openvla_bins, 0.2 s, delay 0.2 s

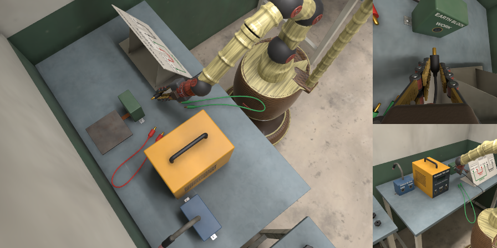R -117 -140 1363, -63 3 78, -47 -81 -35, 19. Base. Camera 2136, -4 -34 -94

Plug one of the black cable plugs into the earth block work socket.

120 130 131 130 127 129 1 128 128 128
